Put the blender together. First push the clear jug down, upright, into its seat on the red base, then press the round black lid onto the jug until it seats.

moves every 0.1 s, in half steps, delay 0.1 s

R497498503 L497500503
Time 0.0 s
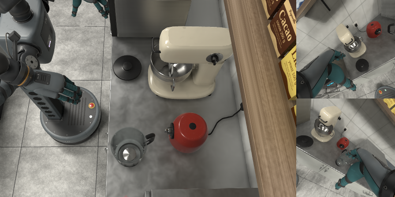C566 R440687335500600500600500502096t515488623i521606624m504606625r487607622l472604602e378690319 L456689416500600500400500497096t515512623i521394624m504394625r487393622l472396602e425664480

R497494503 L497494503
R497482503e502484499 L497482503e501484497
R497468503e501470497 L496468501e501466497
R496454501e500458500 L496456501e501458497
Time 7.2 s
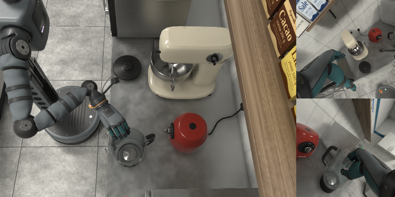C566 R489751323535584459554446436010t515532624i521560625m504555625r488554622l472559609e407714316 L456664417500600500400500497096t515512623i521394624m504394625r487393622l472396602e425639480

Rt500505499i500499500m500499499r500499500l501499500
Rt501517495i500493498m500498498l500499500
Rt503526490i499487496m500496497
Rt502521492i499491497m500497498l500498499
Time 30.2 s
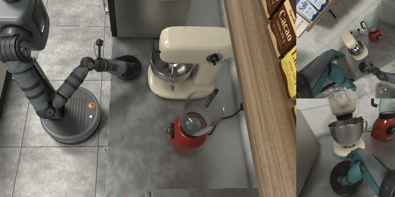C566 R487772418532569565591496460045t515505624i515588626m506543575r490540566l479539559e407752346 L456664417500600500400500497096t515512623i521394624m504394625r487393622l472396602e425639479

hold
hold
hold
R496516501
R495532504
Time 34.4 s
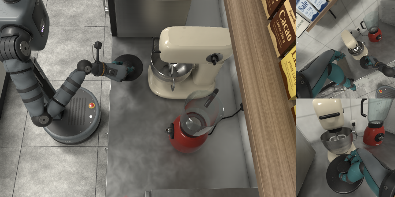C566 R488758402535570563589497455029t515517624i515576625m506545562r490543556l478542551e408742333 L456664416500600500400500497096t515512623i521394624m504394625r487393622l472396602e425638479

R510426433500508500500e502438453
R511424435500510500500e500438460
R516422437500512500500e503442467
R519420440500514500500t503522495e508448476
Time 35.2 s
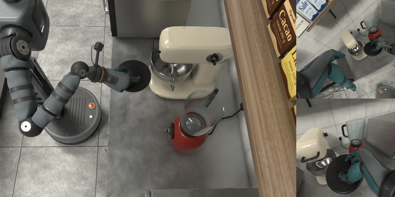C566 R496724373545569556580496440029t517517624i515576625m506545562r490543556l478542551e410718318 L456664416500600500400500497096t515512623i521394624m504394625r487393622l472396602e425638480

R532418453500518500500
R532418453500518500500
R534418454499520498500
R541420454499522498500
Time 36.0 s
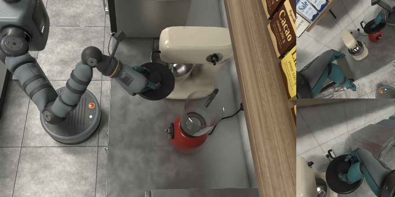C566 R515691351561570538556496417029t517517624i515576625m506545562r490543556l478542551e433707327 L456664416500600500400500497096t515512623i521394624m504394625r487393622l472396602e425638480

R557488486499534498500
R545492490499528498500
R528494494499518498500
R510496499
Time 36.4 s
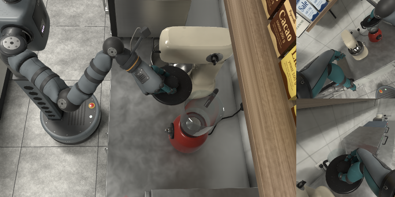C566 R529688346568570522534497406029t517517624i515576625m506545562r490543556l478542551e444702336 L456664417500600500400500497096t515512623i521394624m504394625r487393622l472396602e425638480

hold
hold
hold
hold
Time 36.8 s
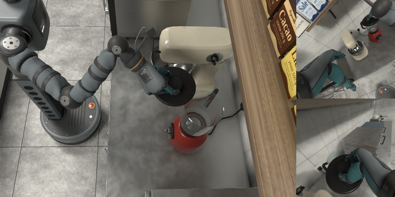C566 R530688345569570520531496405029t517517624i515576625m506545562r490543556l478542551e445702338 L456664416500600500400500497096t515512623i521394624m504394625r487393622l472396602e425638479

R497500503
hold
R497498503
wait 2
R513502495
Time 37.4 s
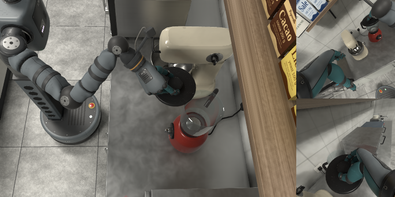C566 R530688346569570520531496405029t517517624i515576625m506545562r490543556l478542551e445702338 L456664416500600500400500497096t515512623i521394624m504394625r487393622l472396602e425638480

R533504484
R551506476
R560506472
R561506470
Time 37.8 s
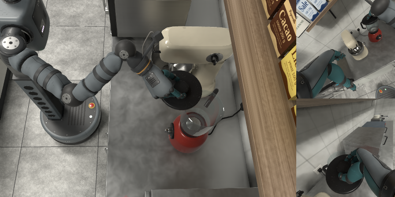C566 R537689342569570520532497405029t517517624i515576625m506545562r490543556l478542551e447700340 L456664416500600500400500497096t515512623i521394624m504394625r487393622l472396602e425638480

R558506471t503522495i502477495
R549504476
R540502481
R533502484
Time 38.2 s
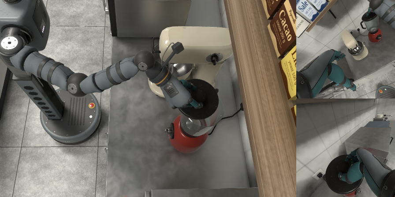C566 R552691334568570521532497405029t519517624i515576625m506545562r490543556l478542551e452692349 L456664416500600500400500497096t515512623i521394624m504394625r487393622l472396602e425638480

R527504486
R514510493
R502516499t500522495
R494520502
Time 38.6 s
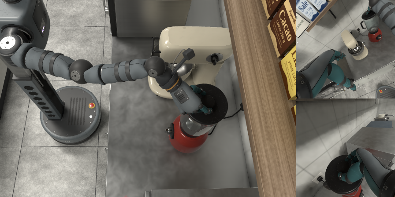C566 R558693331569570520532496405029t519517624i514576625m506545562r490543556l478542551e454687354 L456664417500600500400500497096t515512623i521394624m504394625r487393622l472396602e425638480

R492520503
R493518505
R493514505
R494508502
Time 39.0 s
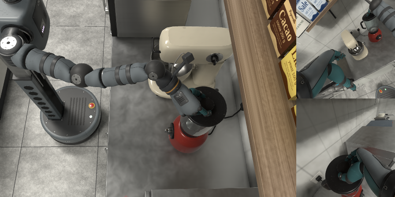C566 R558698331569570520531496405029t519517624i514576625m506545562r490543556l478542551e453692353 L456664416500600500400500497096t515512623i521394624m504394625r487393622l472396602e425638480

R494502502
Rt500522495
R493498505
hold
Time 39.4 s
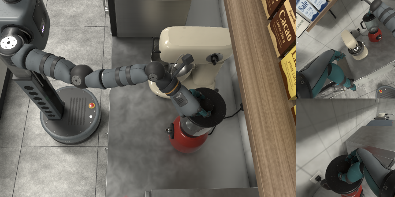C566 R558699331569570520531496405029t518517624i515576625m506545562r490543556l478542551e453692353 L456664416500600500400500497096t515512623i521394624m504394625r487393622l472396602e425638480

R493504505
R493508505
R494514502
R494518502
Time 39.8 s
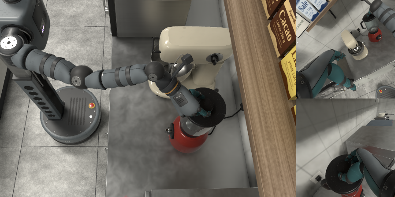C566 R558699331570569520531496405029t518517624i515577625m506545562r490543556l478542551e453693352 L456664416500600500400500497096t515512623i521394624m504394625r487393622l472396602e425638480

R494522502t499522496
R496524501
R496524501
hold
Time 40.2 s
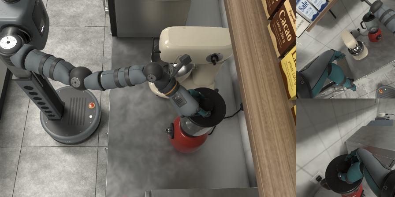C566 R558699331570568520532495405028t520517624i516577626m506545562r490543556l478542551e453694351 L455664417500600500400500497096t515512623i521394624m504394625r487393622l472396602e425638479

Rt496521496
hold
Rt497516497i501482497
R497518503t499505499i500494499
R497510503t500499500i500501500
R497502503t500498500i500501500
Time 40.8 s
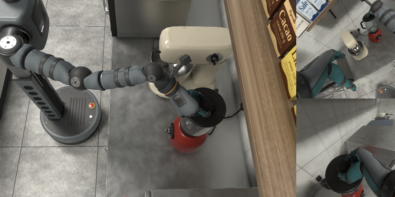C566 R558699331570569520532496405030t521517624i516578625m506545562r490543556l478542551e453694352 L456664417500600500400500497096t515512623i521394624m504394625r487393622l472396602e425639479

R494498502t500498500i500501500
R495494504t500498500i500502500
R495492504t499494500i499506500m500499502r500499501l500499501
R493490505t497489500i499511500m500499506r500499502l500499504
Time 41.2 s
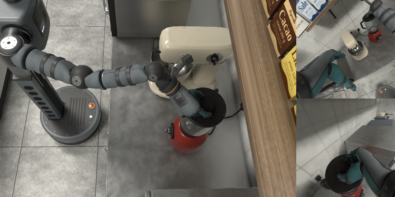C566 R558699331569570520532496405033t520514624i516580625m506545562r490543556l478542551e453692352 L456664416500600500400500497096t515512623i521394624m504394625r487393622l472396602e425638479

R491490503t496491500i499509500r500498506l500499503
R486478503t496495500i499504500m500500506r500499504l501499505
R479464506m500500506r500497504l501499504
R461464510r500498503l501499504e485506469
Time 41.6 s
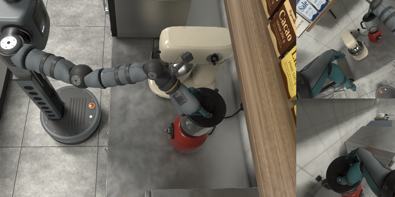C566 R557695331569569520531496405047t516504624i515589626m506544570r490541561l478540556e453691352 L456664416500600500400500497096t515512623i521394624m504394625r487393622l472396602e425638480

R443474512m500500503r500499503e481526454
R426482512e473536448 Le503500497
R412486514l500500501
R408492516m500500501r500501501
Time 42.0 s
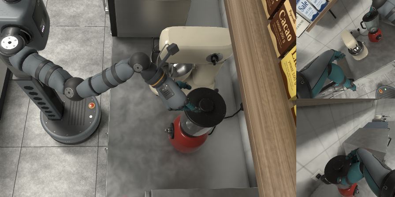C566 R544690334569569520531496405047t516504624i515589626m506544574r490539564l479539559e448696343 L456664416500600500400500497096t515512623i521394624m504394625r487393622l472396602e425638480

R412492516r500501501
R423492517r500501501
R441494513
R462496507r500500501
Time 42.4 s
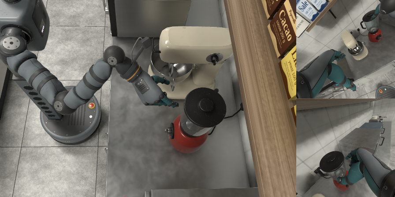C566 R527688337570569520531496405047t515504624i515589626m506544574r490540565l479539560e441702333 L456664416500600500400500497096t515512623i521394624m504394625r487393622l472396602e425638480

R482500504
hold
R497498503
hold
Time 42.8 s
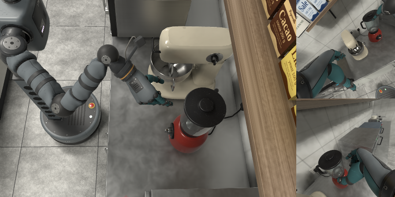C566 R523688337569569520531496405047t515504624i515589626m506544574r490540566l479539560e439703331 L456664416500600500400500497096t515512623i521394624m504394625r487393622l472396602e425638480

hold
hold
hold
hold
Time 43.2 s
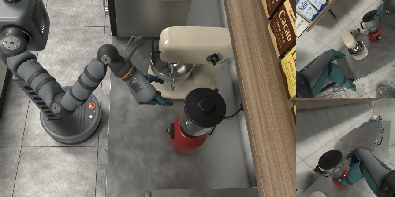C566 R523688337569570520531496405047t515504624i515589626m506544574r490540566l479539560e439703331 L456664416500600500400500497096t515512623i521394624m504394625r487393622l472396602e425638480

hold
hold
hold
hold
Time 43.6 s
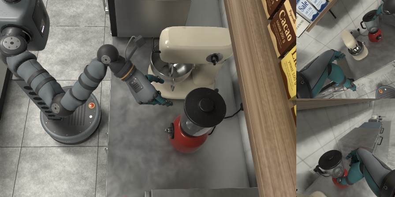C566 R523688337569570520531496405047t515504624i515589626m506544574r490540566l479539560e439703331 L456664416500600500400500497096t515512623i521394624m504394625r487393622l472396602e425638480

done
